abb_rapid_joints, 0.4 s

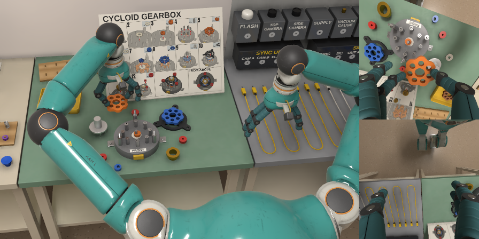R joints 139 66 -47 117 131 -115 7, 346 -136 205, 0 0 -100, 0 100 0, 126, tips 0 -75 146, 12 74 147, -12 74 147. L joints 151 79 -95 85 -66 102 143, 552 284 153, 1 -2 -100, -25 97 -2, 63, tips 0 32 145, 12 -62 147, -12 -35 147. Torso joints 279. Base. Camera -429 258 1081, 68 -12 -72, -13 -99 4
T_ROB_R: MoveAbsJ [138.8,66.4,-47.2,116.9,131.0,-115.3,6.6], vmax, fine, tool0;
T_ROB_R: g_MoveTo 126.1;
T_ROB_R: Set_thumb [0.0,-74.9,145.6];
T_ROB_R: Set_index [11.5,73.6,146.7];
T_ROB_R: Set_middle [-11.5,73.6,146.7];
T_ROB_L: MoveAbsJ [150.8,79.0,-94.7,84.9,-65.6,101.6,142.6], vmax, fine, tool0;
T_ROB_L: g_MoveTo 62.9;
T_ROB_L: Set_thumb [0.0,31.5,144.9];
T_ROB_L: Set_index [11.5,-62.0,147.0];
T_ROB_L: Set_middle [-11.5,-35.0,147.5];
Set_torso [279.4];
Set_base [0.0,0.0,0.0];

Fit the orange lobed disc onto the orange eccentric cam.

T_ROB_R: MoveAbsJ [138.9,66.1,-47.4,116.8,130.9,-115.3,6.7], vmax, fine, tool0;
T_ROB_L: MoveAbsJ [150.8,79.1,-94.7,84.9,-65.6,101.6,142.4], vmax, fine, tool0;
T_ROB_L: g_MoveTo 47.5;
T_ROB_L: Set_thumb [0.0,21.8,142.4];
T_ROB_L: Set_index [11.5,-62.3,146.9];
T_ROB_L: Set_middle [-11.5,-18.9,144.5];
Set_base [-8.5,-38.8,-0.1];
